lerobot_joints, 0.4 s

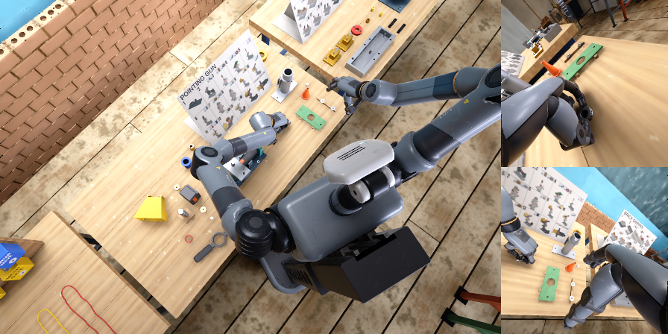R joints 3 146 -44 144 -18 -11 145, 392 -318 258, 0 0 -100, 100 0 0, 96, tips 17 -13 122, 29 106 123, 6 107 125, -18 107 121. L joints 68 20 -105 81 64 -18 11, 484 -128 -1, 0 0 -100, -20 98 0, 11, tips 17 -26 107, 26 -64 109, 6 -44 71, -13 -40 63. Torso joints 691. Base. Camera 36 259 1302, 26 -14 -96, -48 -88 0
{"right_j1.pos": 2.8, "right_j2.pos": 146.5, "right_j3.pos": -44.1, "right_j4.pos": 143.8, "right_j5.pos": -18.2, "right_j6.pos": -11.1, "right_j7.pos": 145.4, "right_grip.pos": 100, "right_thumb_x.pos": 16.8, "right_thumb_y.pos": -12.7, "right_thumb_z.pos": 121.9, "right_index_x.pos": 29.1, "right_index_y.pos": 106.0, "right_index_z.pos": 123.5, "right_middle_x.pos": 5.6, "right_middle_y.pos": 107.0, "right_middle_z.pos": 124.6, "right_ring_x.pos": -18.0, "right_ring_y.pos": 106.8, "right_ring_z.pos": 121.1, "left_j1.pos": 67.9, "left_j2.pos": 20.3, "left_j3.pos": -104.8, "left_j4.pos": 80.6, "left_j5.pos": 63.9, "left_j6.pos": -17.9, "left_j7.pos": 10.8, "left_grip.pos": 12, "left_thumb_x.pos": 17.5, "left_thumb_y.pos": -26.3, "left_thumb_z.pos": 107.3, "left_index_x.pos": 25.5, "left_index_y.pos": -64.2, "left_index_z.pos": 108.6, "left_middle_x.pos": 5.6, "left_middle_y.pos": -43.7, "left_middle_z.pos": 71.5, "left_ring_x.pos": -13.2, "left_ring_y.pos": -40.5, "left_ring_z.pos": 63.1, "t1.pos": 690.6, "forward.pos": 0.0, "left.pos": 0.0, "turn_left.pos": 0.0}

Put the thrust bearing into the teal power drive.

{"right_j1.pos": 2.8, "right_j2.pos": 146.5, "right_j3.pos": -44.1, "right_j4.pos": 143.9, "right_j5.pos": -18.2, "right_j6.pos": -11.1, "right_j7.pos": 145.4, "right_grip.pos": 100, "right_thumb_x.pos": 16.8, "right_thumb_y.pos": -12.7, "right_thumb_z.pos": 121.9, "right_index_x.pos": 29.1, "right_index_y.pos": 105.9, "right_index_z.pos": 123.5, "right_middle_x.pos": 5.6, "right_middle_y.pos": 107.0, "right_middle_z.pos": 124.6, "right_ring_x.pos": -18.0, "right_ring_y.pos": 106.8, "right_ring_z.pos": 121.1, "left_j1.pos": 68.4, "left_j2.pos": 21.1, "left_j3.pos": -104.4, "left_j4.pos": 82.0, "left_j5.pos": 63.5, "left_j6.pos": -18.6, "left_j7.pos": 11.4, "left_grip.pos": 0, "left_thumb_x.pos": 18.2, "left_thumb_y.pos": -28.8, "left_thumb_z.pos": 106.2, "left_index_x.pos": 25.5, "left_index_y.pos": -60.2, "left_index_z.pos": 106.8, "left_middle_x.pos": 5.6, "left_middle_y.pos": -43.8, "left_middle_z.pos": 67.4, "left_ring_x.pos": -13.2, "left_ring_y.pos": -40.5, "left_ring_z.pos": 59.0, "t1.pos": 690.6, "forward.pos": 0.1, "left.pos": 0.0, "turn_left.pos": 0.0}
